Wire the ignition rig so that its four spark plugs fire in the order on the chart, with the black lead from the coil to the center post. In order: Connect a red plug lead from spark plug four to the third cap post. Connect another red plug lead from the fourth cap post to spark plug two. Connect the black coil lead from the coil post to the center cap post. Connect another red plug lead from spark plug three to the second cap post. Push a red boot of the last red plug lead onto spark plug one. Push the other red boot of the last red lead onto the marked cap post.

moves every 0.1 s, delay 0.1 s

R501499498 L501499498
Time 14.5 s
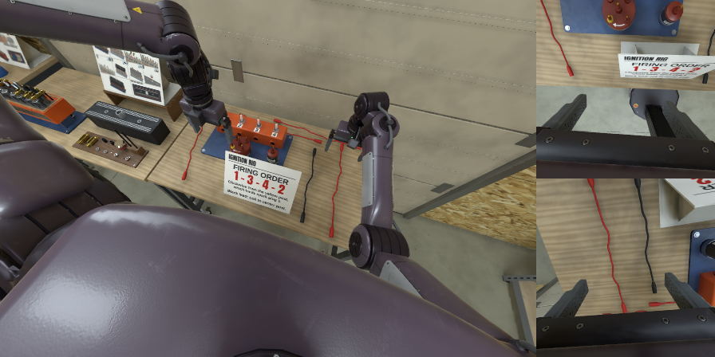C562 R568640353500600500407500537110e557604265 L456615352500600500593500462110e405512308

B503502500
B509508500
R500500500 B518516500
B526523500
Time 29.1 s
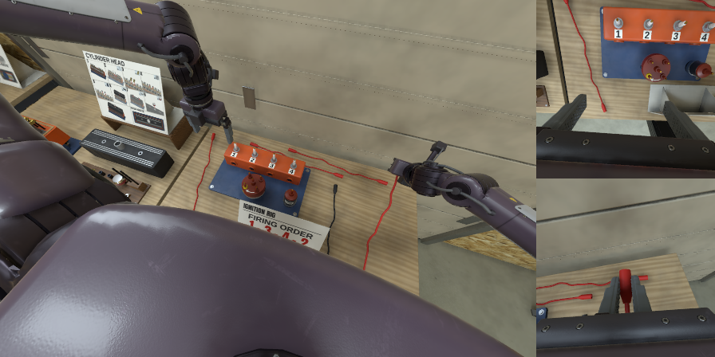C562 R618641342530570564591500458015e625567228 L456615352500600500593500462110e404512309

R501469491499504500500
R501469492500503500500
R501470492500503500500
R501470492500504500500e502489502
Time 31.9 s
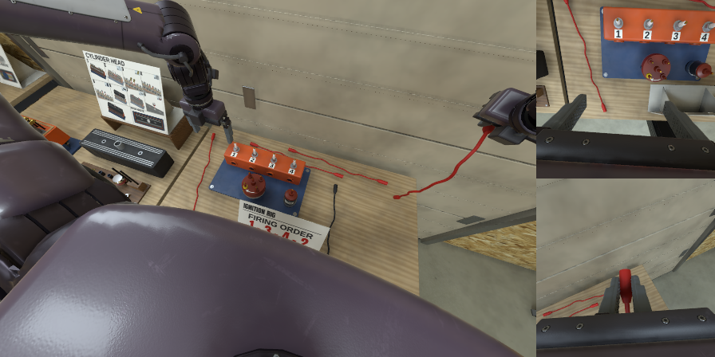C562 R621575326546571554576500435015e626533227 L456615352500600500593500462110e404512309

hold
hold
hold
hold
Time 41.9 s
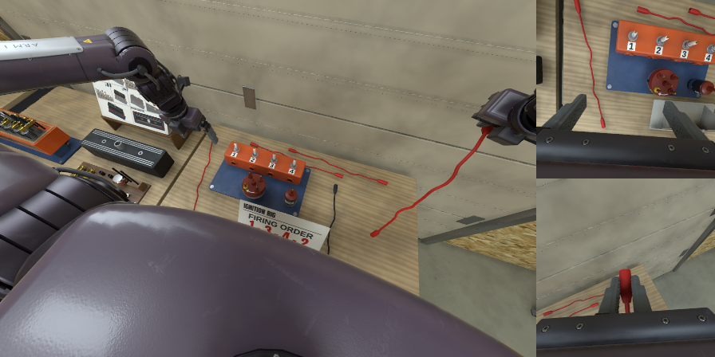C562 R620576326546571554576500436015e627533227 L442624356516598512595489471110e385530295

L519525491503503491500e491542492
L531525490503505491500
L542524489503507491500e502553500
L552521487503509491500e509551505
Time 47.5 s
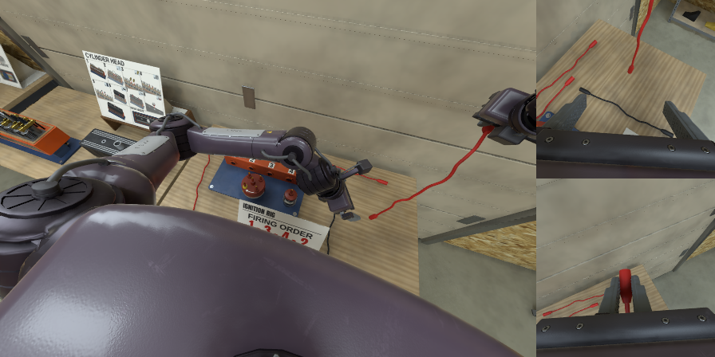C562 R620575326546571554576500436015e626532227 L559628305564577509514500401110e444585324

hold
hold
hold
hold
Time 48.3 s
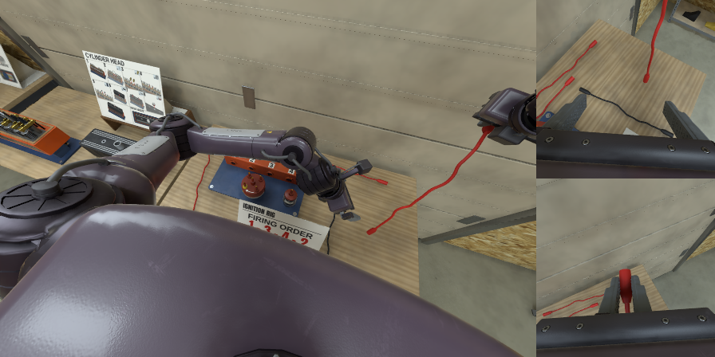C562 R620575326546571554576500436015e626532227 L559628305564577509514500401110e444585324

hold
hold
hold
hold
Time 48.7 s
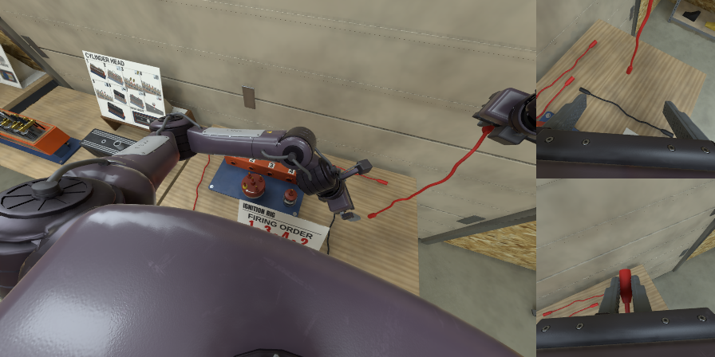C562 R620575326546571554576500436015e626532227 L559628305564577509514500401110e444585324

hold
hold
hold
hold
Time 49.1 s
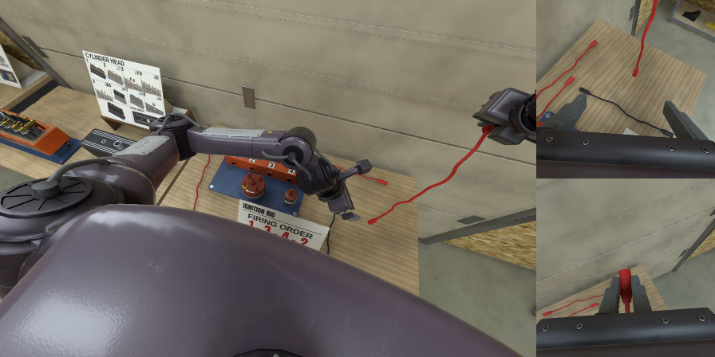C562 R620575326546571554576500436015e626532227 L559628305564577509514500401110e444585324

hold
hold
hold
hold
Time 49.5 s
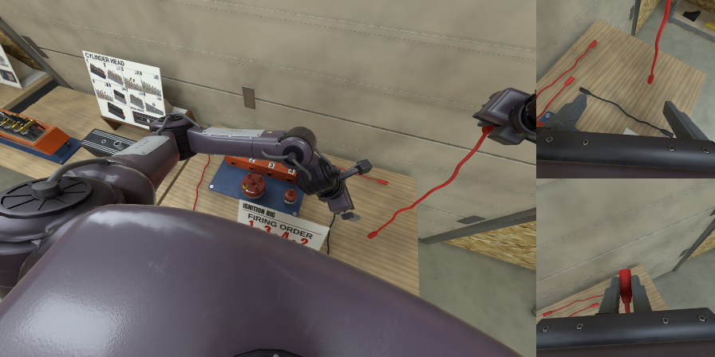C562 R620575326546571554576500436015e626532227 L559628305564577509514500401110e444585324

hold
hold
hold
hold
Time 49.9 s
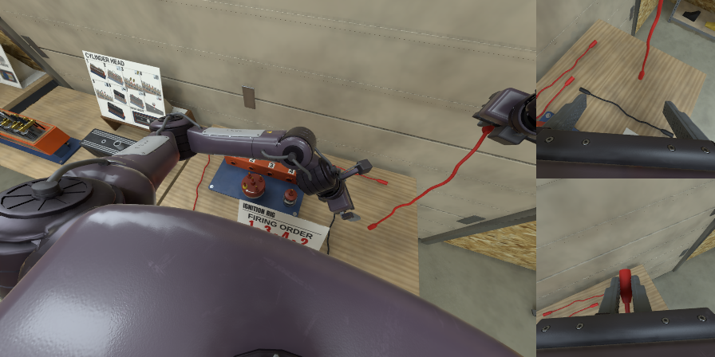C562 R620575326546571554576500436015e626532227 L559628305564577509514500401110e444585324

hold
hold
hold
hold
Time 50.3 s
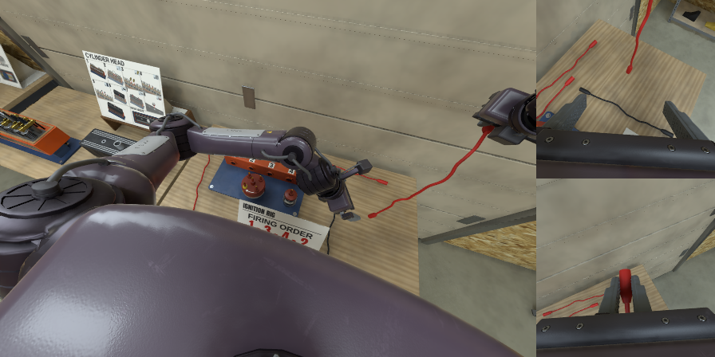C562 R620575326546571554576500436015e626532227 L559628305564577509514500401110e444585324

hold
hold
hold
hold
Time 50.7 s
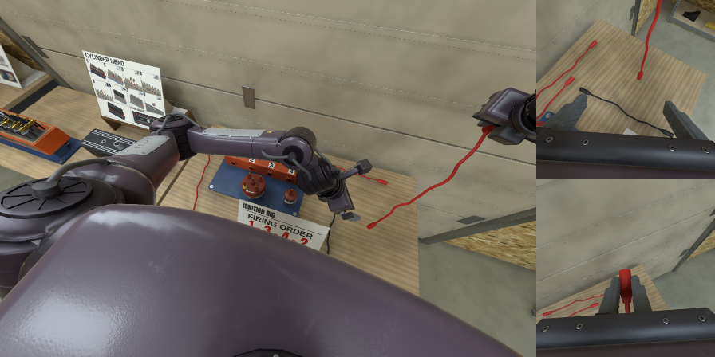C562 R620575326546571554576500436015e626532227 L559628305564577509514500401110e444585324

hold
hold
hold
hold
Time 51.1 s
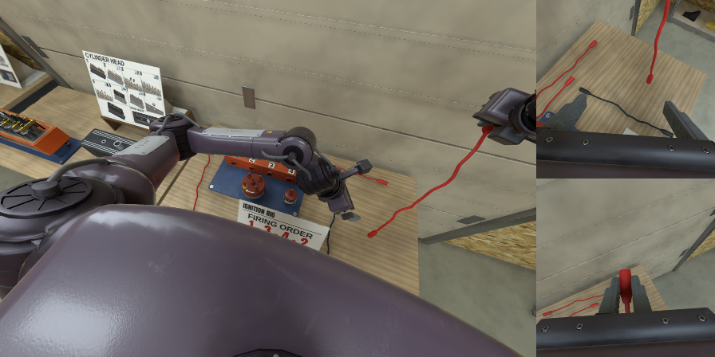C562 R620575326546571554576500436015e626532227 L559628305564577509514500401110e444585324

hold
hold
hold
hold
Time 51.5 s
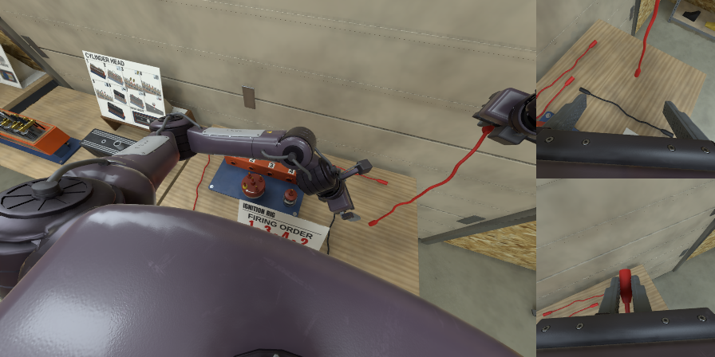C562 R620575326546571554576500436015e626532227 L559628305564577509514500401110e444585324

hold
hold
hold
hold
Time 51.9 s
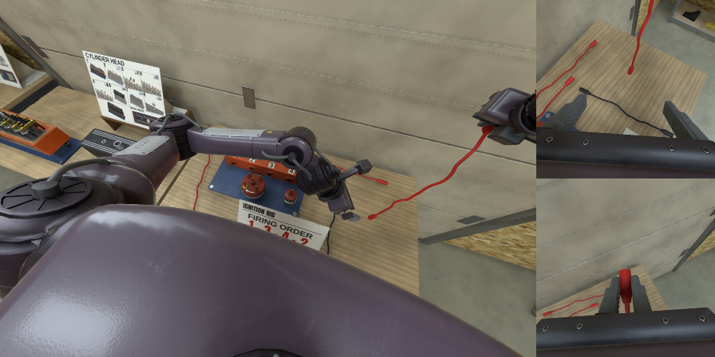C562 R620575326546571554576500436015e626532227 L559628305564577509514500401110e444585324

hold
hold
hold
hold
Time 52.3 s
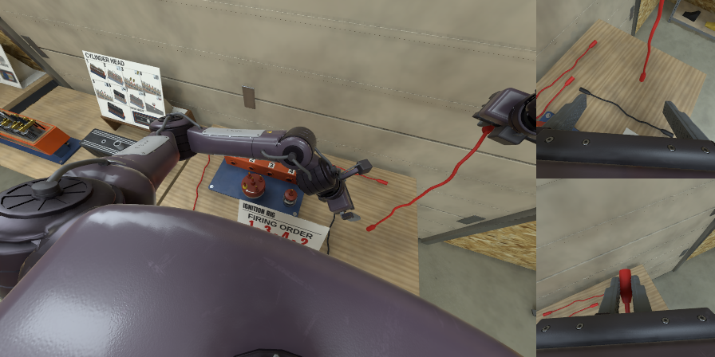C562 R620575326546571554576500436015e626532227 L559628305564577509514500401110e444585324

hold
hold
hold
hold
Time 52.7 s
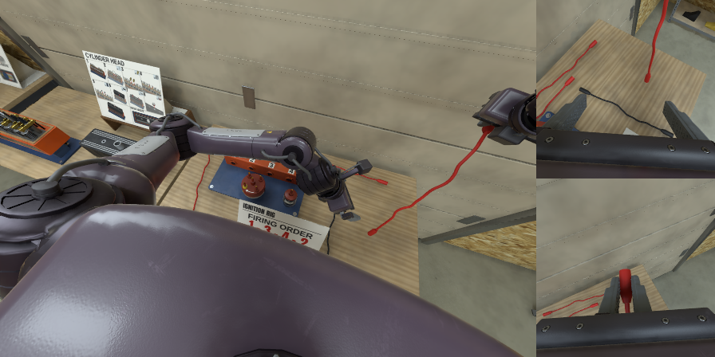C562 R620575326546571554576500436015e626532227 L559628305564577509514500401110e444585324

hold
hold
hold
hold
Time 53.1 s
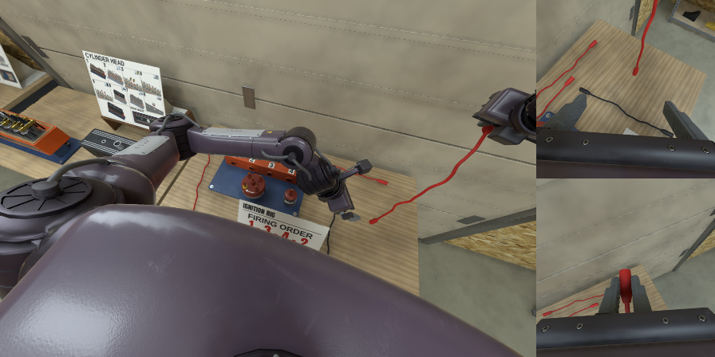C562 R620575326546571554576500436015e626532227 L559628305564577509514500401110e444585324

hold
hold
hold
hold
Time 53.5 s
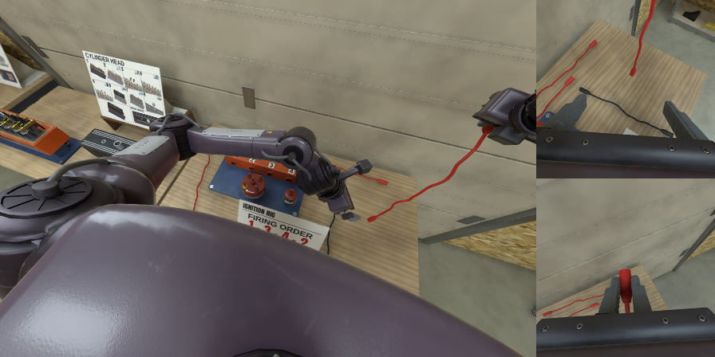C562 R620575326546571554576500436015e626532227 L559628305564577509514500401110e444585324

hold
hold
hold
hold
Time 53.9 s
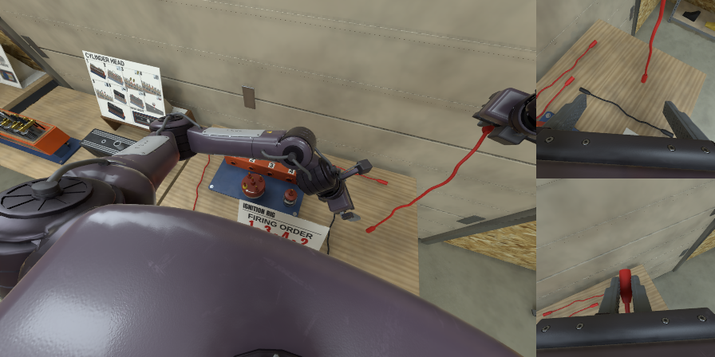C562 R620575326546571554576500436015e626532227 L559628305564577509514500401110e444585324

hold
hold
hold
hold
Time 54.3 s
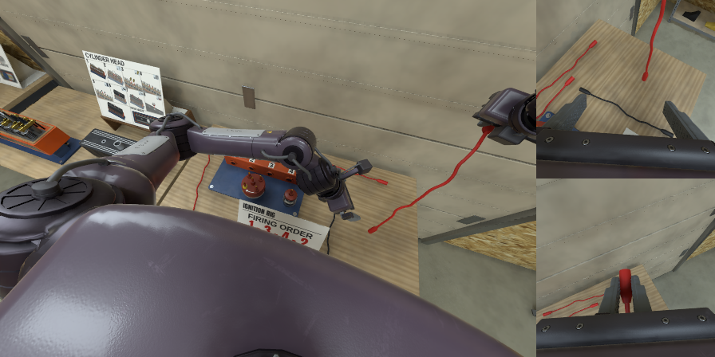C562 R620575326546571554576500436015e626532227 L559628305564577509514500401110e444585324

hold
hold
hold
hold
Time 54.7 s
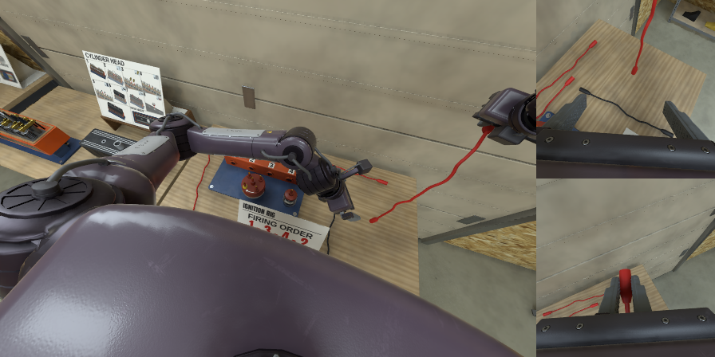C562 R620575326546571554576500436015e626532227 L559628305564577509514500401110e444585324

hold
hold
hold
hold
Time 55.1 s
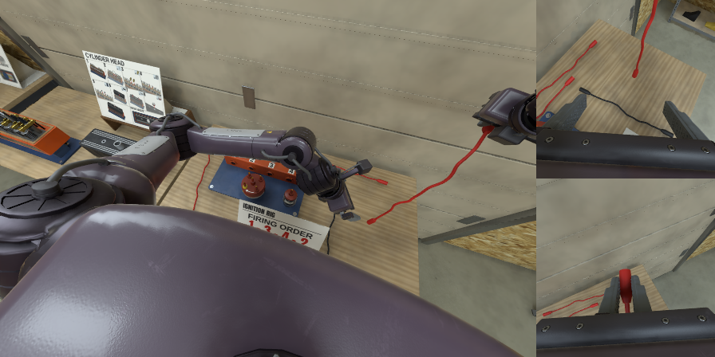C562 R620575326546571554576500436015e626532227 L559628305564577509514500401110e444585324

hold
hold
hold
hold
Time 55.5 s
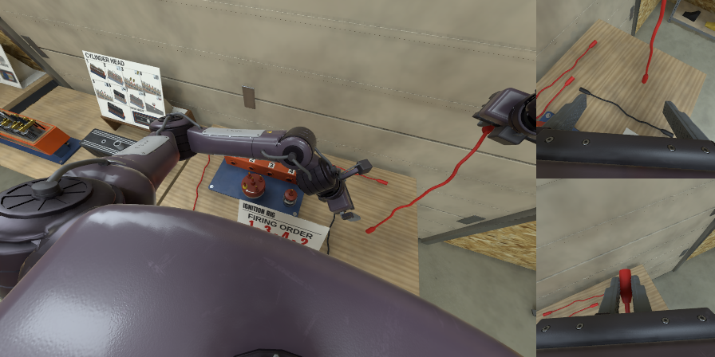C562 R620575326546571554576500436015e626532227 L559628305564577509514500401110e444585324

hold
hold
hold
hold
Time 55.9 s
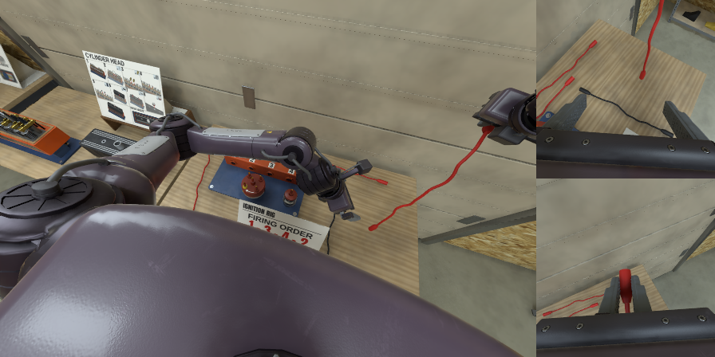C562 R620575326546571554576500436015e626532227 L559628305564577509514500401110e444585324

hold
hold
hold
hold
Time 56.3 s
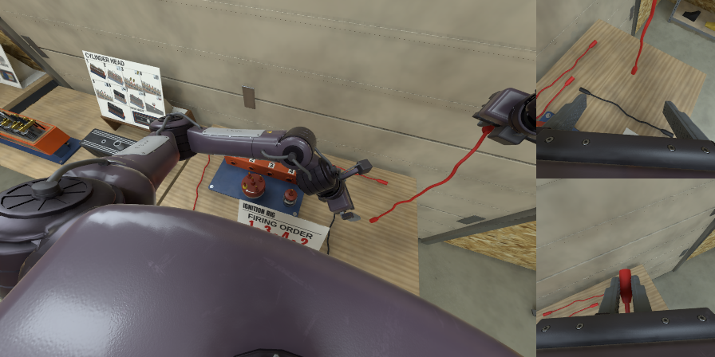C562 R620575326546571554576500436015e626532227 L559628305564577509514500401110e444585324

hold
hold
hold
hold
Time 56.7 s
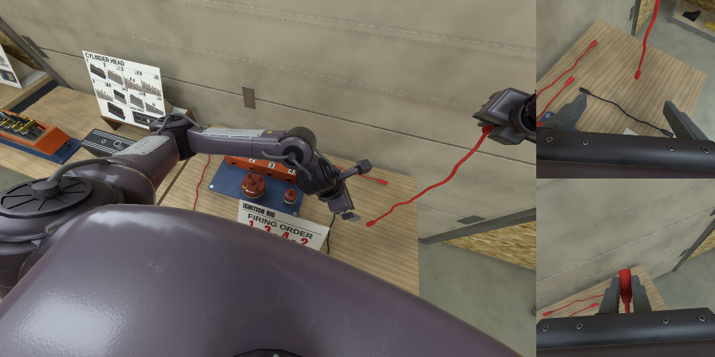C562 R620575326546571554576500436015e626532227 L559628305564577509514500401110e444585324

hold
hold
hold
hold
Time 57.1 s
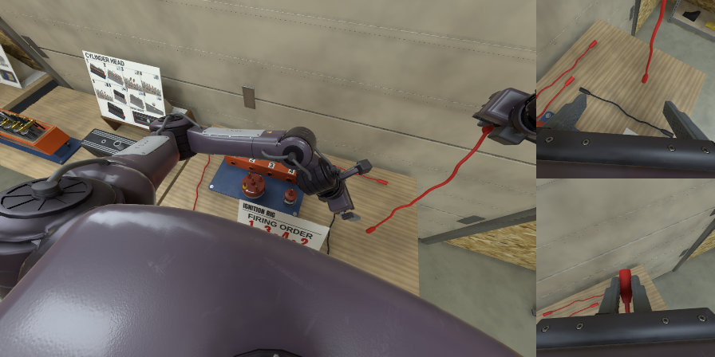C562 R620575326546571554576500436015e626532227 L559628305564577509514500401110e444585324

hold
Re500497500
hold
R498497500e499494500
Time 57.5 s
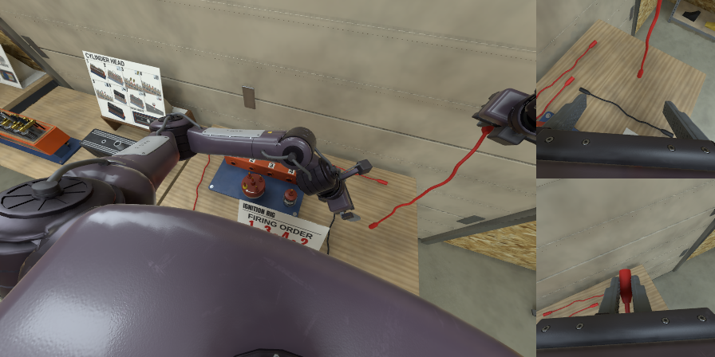C562 R620576326546571554576500436015e626532227 L559629305564577509514500401110e444585324

R499496500
R499495501e499494501
R499494501
R499491502e498492502
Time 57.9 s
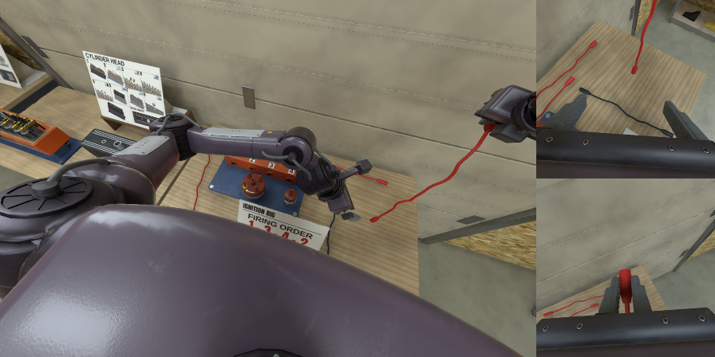C562 R620574327546571554576500436015e625530227 L559629305564577509514500401110e444585324

R499488503
R499486503e496488503
R500485504e495485502
R500483505e495484503 L498499499
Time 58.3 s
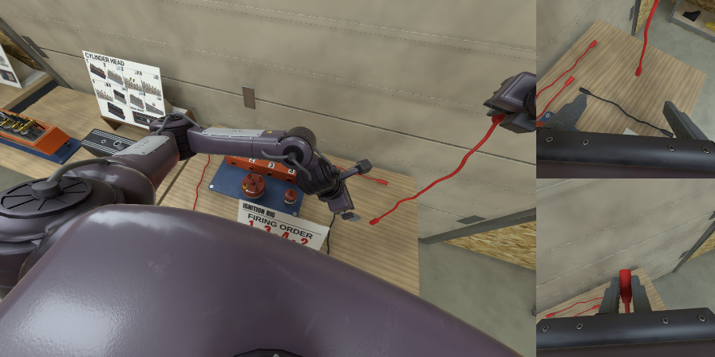C562 R621569329546571554577500436015e624525227 L559628305564577509514500401110e444585324

R500483505e495484503
R501483505e494484503
R501483505e493484503
R500483504e492484503
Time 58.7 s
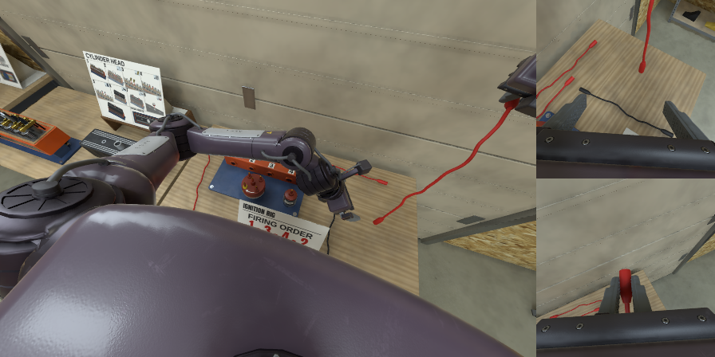C562 R622562331546571554576500436015e622519228 L559629304564577509514500401110e444585324

R500484504e492485503
R500486504
R499488503e494489503
R500490502
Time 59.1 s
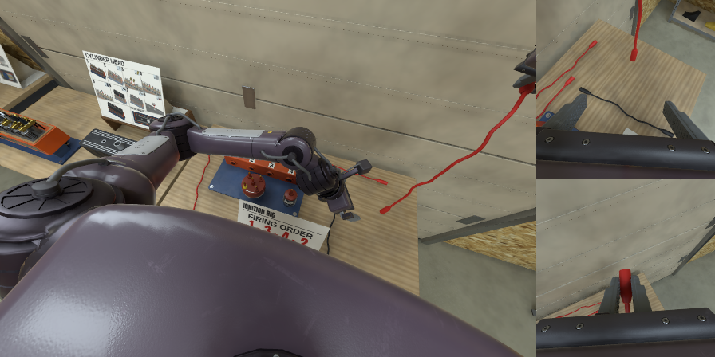C562 R623556334546571554576500436015e619512228 L559629305564577509514500401110e444585324

R499492501e496492502
R499495500
R499496500
hold
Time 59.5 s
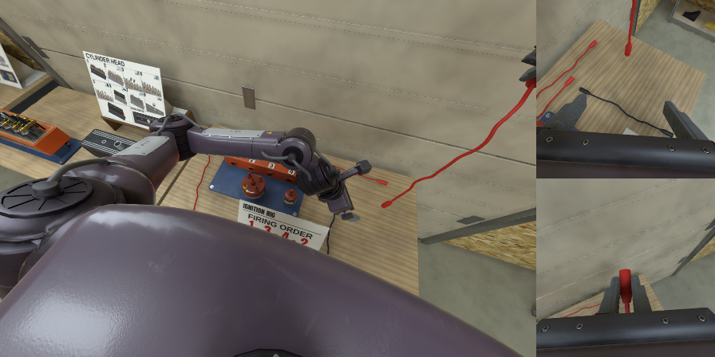C562 R624554334546571554576500436015e617509228 L559629304564577509514500401110e444585324

hold
hold
hold
R497498499
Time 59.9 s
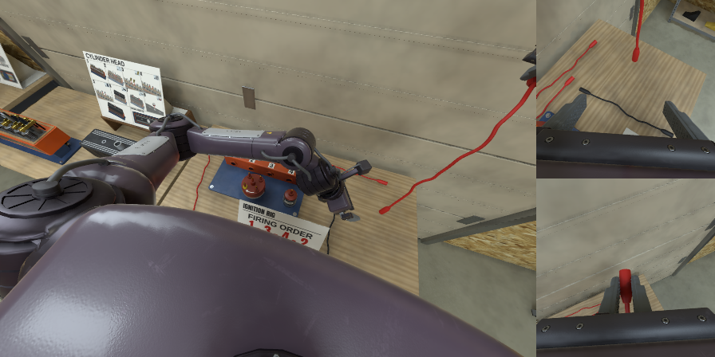C562 R624554334546571554576500436015e617509228 L559629304564577509514500401110e444585324

R497498500
hold
hold
hold
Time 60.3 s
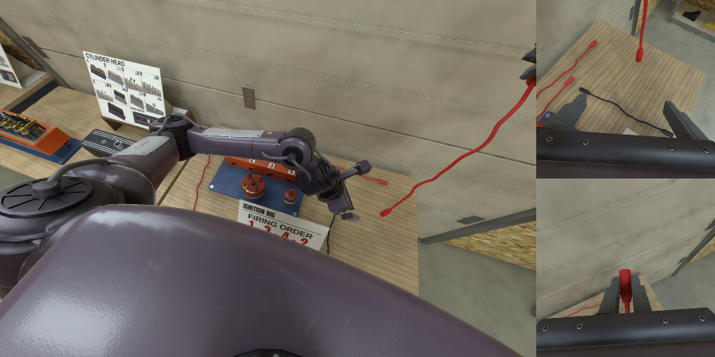C562 R623553335546571554576500436015e617509229 L559629304564577509514500401110e444585324

hold
hold
hold
hold
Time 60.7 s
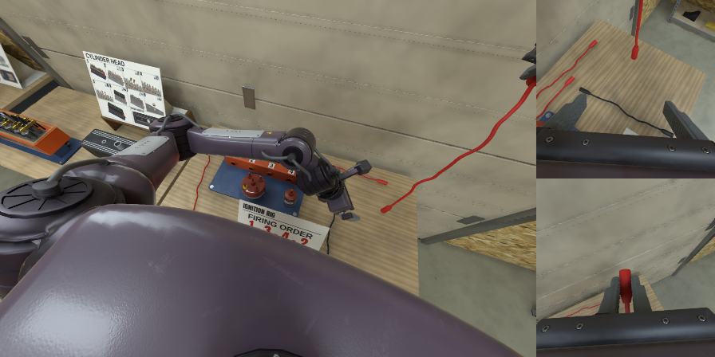C562 R623553335546571554576500436015e617509229 L559629304564577509514500401110e444585324

hold
hold
hold
hold
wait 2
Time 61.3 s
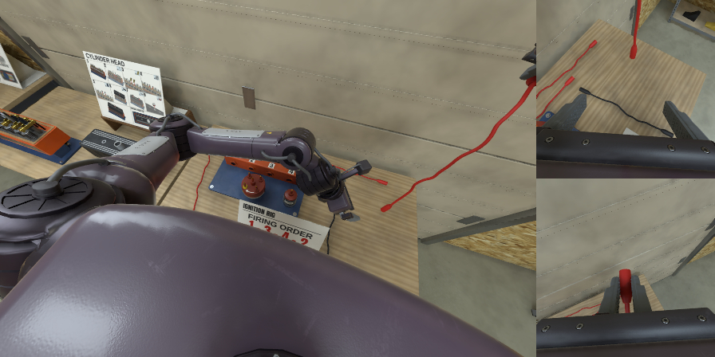C562 R623553335546571554576500436015e617509229 L559629304564577509514500401110e444585324

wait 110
L501502499500500500497
L505505500500500500488
L511509499
R498499499 L516512499500500500479
L518514499
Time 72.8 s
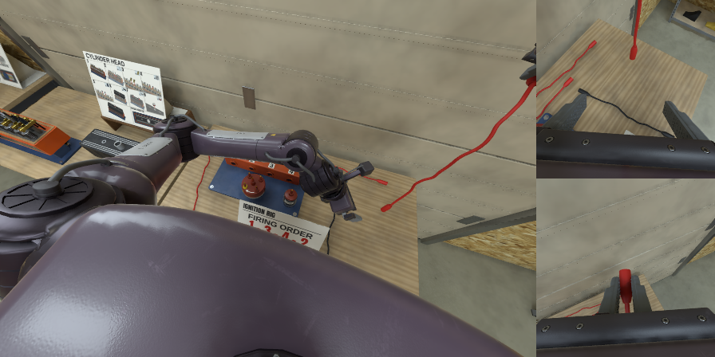C562 R623553335546571554576500436015e617509229 L562631304563577508514500401109e446586323

L519515498501500499485
L519515498
L518515499500500500491
L518515499
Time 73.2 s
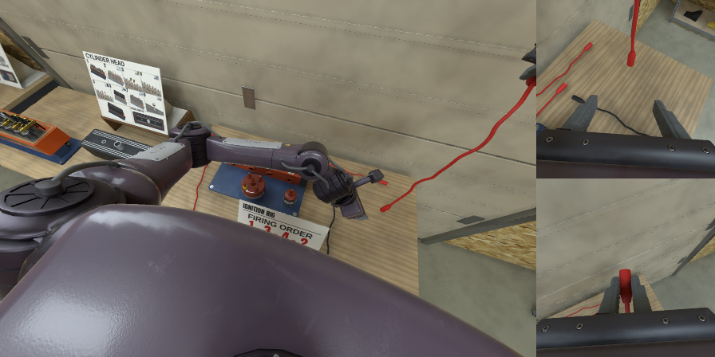C562 R623553335546571554576500435015e616509229 L571638304564577509514500401080e453589321

L518515499500500500491
L519515499e519501496
L520515499500500499493
L521512500
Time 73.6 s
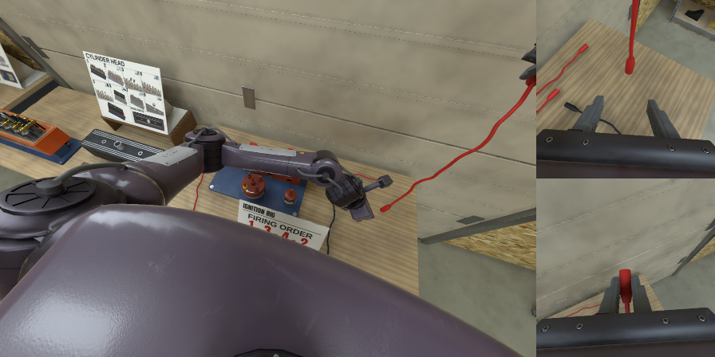C562 R623553335546571554576500436015e616509229 L581646304563577509514500401062e462590319

L521510499500500500496
L522508500
L522506502500500500497
L522504503
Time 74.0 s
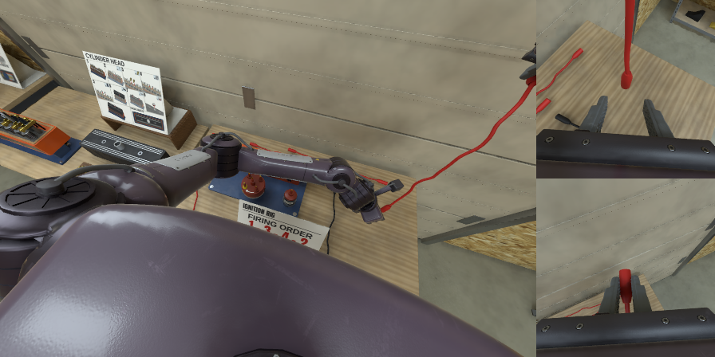C562 R623553335546571554576500435015e616509229 L591651304563577508514500401051e471591315

L520503504
L515502502
L508501501
L502499500
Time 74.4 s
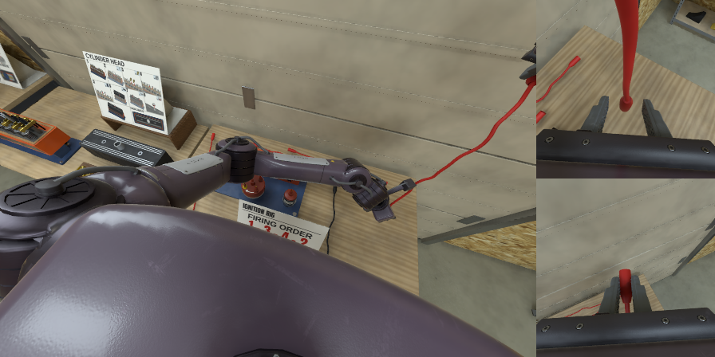C562 R623553335546571554576500436015e616509229 L600653306563577508514500401048e480590312

L499499500500500499503
hold
hold
hold
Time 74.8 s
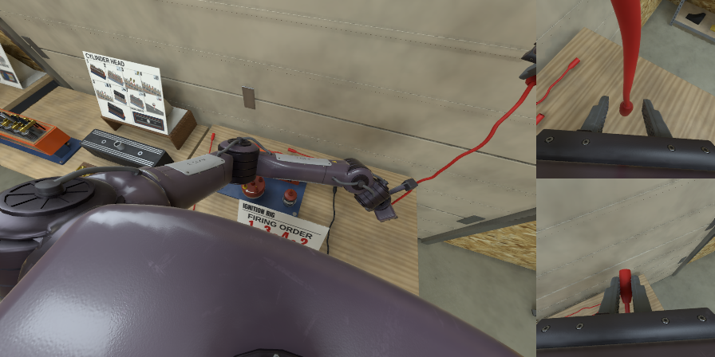C562 R623553335546571554576500436015e616509229 L601653306564577508514499401048e481590311

L499499499500500500496
hold
hold
L498499499501500500506
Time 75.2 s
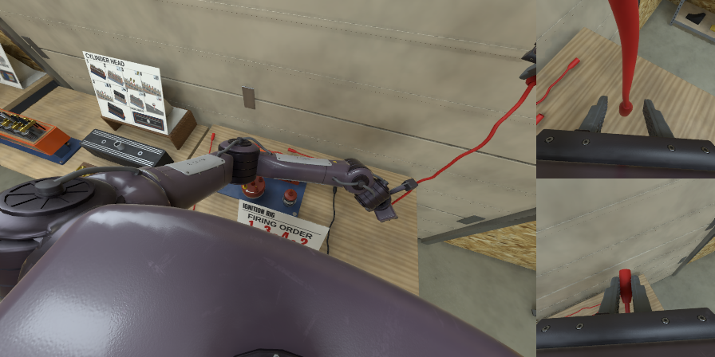C562 R623553335546571554576500436015e616509229 L601653306564577508514499401051e481590311

hold
L498499499500500500500
L497498499500500500487
L496498499
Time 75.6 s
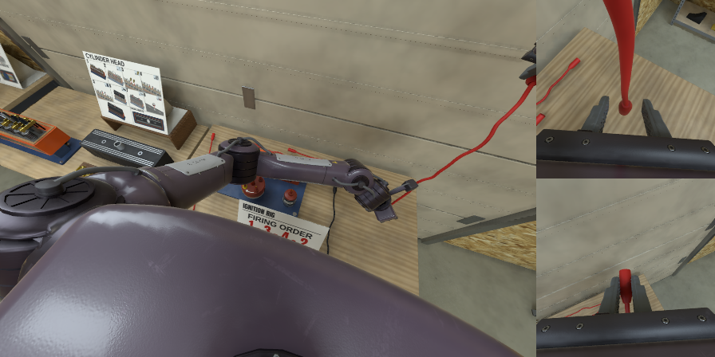C562 R623553335546571554576500436015e616509229 L601653306564577509514500401047e481590311

L495498499
hold
hold
L499499499500500500467
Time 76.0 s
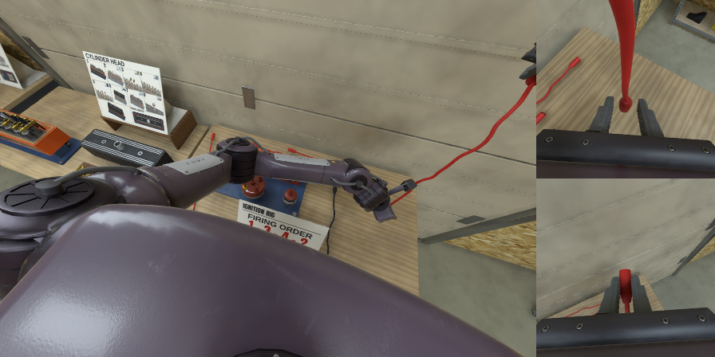C562 R623553335546571554576500436015e616509229 L600653306564577509514500401034e480590312

hold
hold
hold
hold
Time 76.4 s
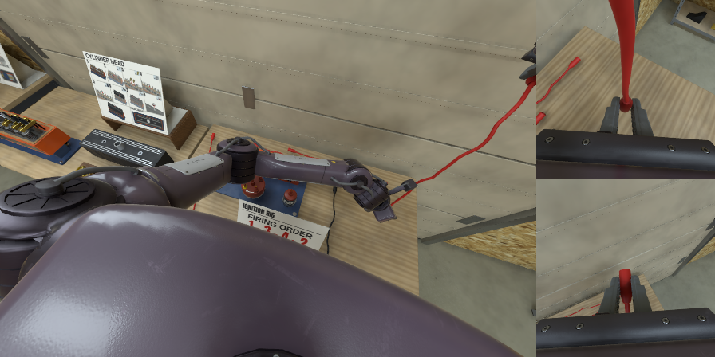C562 R623553335546571554576500436015e616509229 L600653306563577509514500401016e480590312

hold
R496502499499501502500 L495498501e499497503
R494506499498502503500 L491496502
R492512501496504505500e493493512 L485494504500499500500
R490518501494505508500e489489516 L479494507
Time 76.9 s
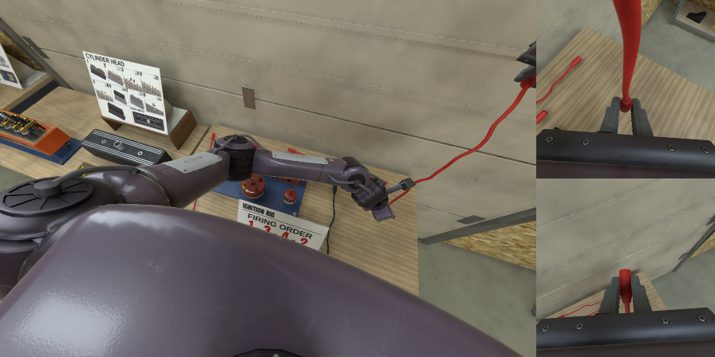C562 R622556335544574551575501434015e616509230 L598652307563577509514500401016e478590313

R488519501493506509500 L476493508500499500500
R488520501493507510500e490495520 L475492508499498499500
R489521501493507510500e489494520 L476492507
R489520500493507510500 L477492507500499500500
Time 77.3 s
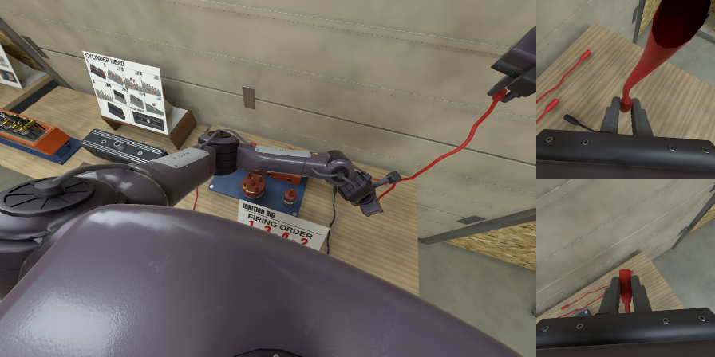C562 R618565336537584539568504426015e612505237 L588649310564576510516499401016e469590317

R489520500493507510500 L477491507
R489520500492506510500 L476492507500499500500
R488520501493506510500 L476492508500498500500e480495507
R487520502493507510500e489503522 L476492508
